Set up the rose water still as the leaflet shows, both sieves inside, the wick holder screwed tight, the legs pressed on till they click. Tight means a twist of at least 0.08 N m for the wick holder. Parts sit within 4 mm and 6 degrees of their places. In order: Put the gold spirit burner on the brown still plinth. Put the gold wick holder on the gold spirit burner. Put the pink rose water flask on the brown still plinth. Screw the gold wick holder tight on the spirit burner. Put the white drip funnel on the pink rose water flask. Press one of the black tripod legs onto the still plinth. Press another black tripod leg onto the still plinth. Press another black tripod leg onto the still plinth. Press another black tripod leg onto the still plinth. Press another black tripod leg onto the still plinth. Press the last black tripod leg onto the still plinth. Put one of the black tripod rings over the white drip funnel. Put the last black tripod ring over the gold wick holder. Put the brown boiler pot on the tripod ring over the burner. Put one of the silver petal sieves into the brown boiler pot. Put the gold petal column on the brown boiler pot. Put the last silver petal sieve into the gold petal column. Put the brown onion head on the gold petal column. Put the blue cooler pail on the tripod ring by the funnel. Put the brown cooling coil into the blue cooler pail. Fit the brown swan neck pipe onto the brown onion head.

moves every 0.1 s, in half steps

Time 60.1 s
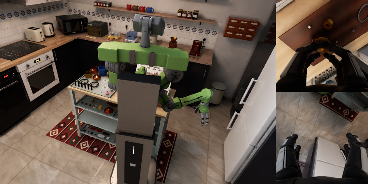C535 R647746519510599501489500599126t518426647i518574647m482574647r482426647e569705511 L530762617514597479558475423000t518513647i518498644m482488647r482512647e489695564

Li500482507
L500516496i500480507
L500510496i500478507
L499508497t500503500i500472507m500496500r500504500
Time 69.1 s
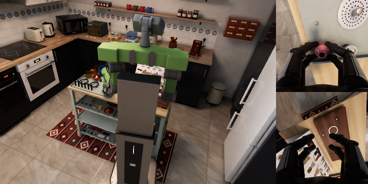C535 R581738612497600503436501423039t518472647i518528646m482528646r482473647e572695539 L433770624500600500549500587016t519515646i518484646m482484645r482517646e461705553

R386526538501442503500
R394538536499444502500
R406548532499452502500
R426564525501472503500 Li501513495m501512496r501486494
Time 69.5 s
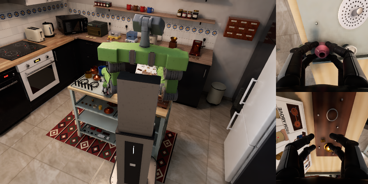C535 R558745619496600500470499404040t518472647i518528646m482528646r482473647e566695545 L433770624500600500549500587016t519515646i518484646m482484645r482517646e461705553

R449572518
R475570510
R491556506
R502532504
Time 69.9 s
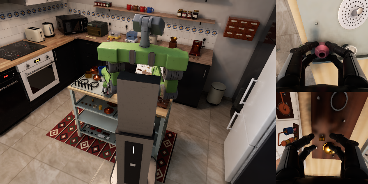C535 R550757621496600500475499403040t518472647i518528646m482528646r482473647e564700547 L433770624500600500549500587016t519515645i518483646m482483645r482517645e461705553

R503514502 Li501513495m501512496r501486495
Li501513495m501512496r501486495
Li501513495m501512496r501486495
Li501513495m501512495r501486494
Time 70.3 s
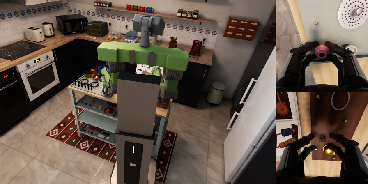C535 R550758621495600501474500403040t518472647i518528646m482528646r482473647e564700546 L433770624500600500549500587016t519515645i518483646m482483646r482517646e461705553

Li501513495m501512495r501486494
R504506505 Li501513495m501512495r501486494
R505508508 Li501513495m501512496r501486495
R505506508 Li501513495m501512496r501486495
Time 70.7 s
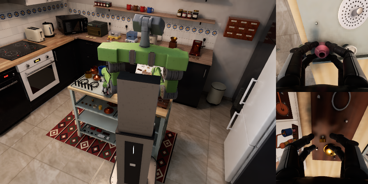C535 R551759622495600501474500403040t518472647i518528646m482528646r482473647e564700546 L433770624500600500549500587016t519515645i518483646m482483645r482517645e461705553

Li502513495m502512496r501486495
R502504504 Li502513495m502512496r502486495
Li502513495m502512496r502486494
Li502513495m502512496r502486494
R502518501500498500500 Li502513495m502512496r502486494
R499534497499496497500 Li502513495m502512496r502486495
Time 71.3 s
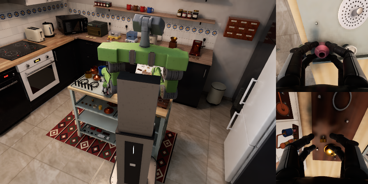C535 R551760622495600501475500403040t518472647i518528646m482528646r482473647e564700547 L433770624500600500549500587016t519515645i518483646m482483645r482517645e461705553

R500542496 Li502513495m502512496r502486495
R500540500500498500500 Li502513495m502512496r502486495
R501530503 Li502513495m502512496r502486495
Li502513495m502512496r502486495
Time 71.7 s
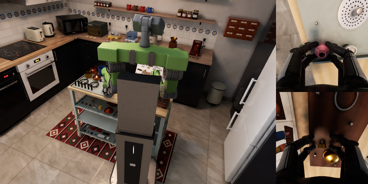C535 R551767621496600501476500403040t518472647i518528646m482528646r482473647e564702546 L433770624500600500549500587016t519515645i518483646m482483645r482517646e461705553

Li502513495m502512496r502486495
R502504501t500501500i500499500m500499500r500502500 Li502513495m502512496r502486495
Rt500507500i500494500m500494500r500507500 Li502513495m502512496r502486495
Rt500512500i500488500m500488500r500513500 Li502513495m502512496r502486495
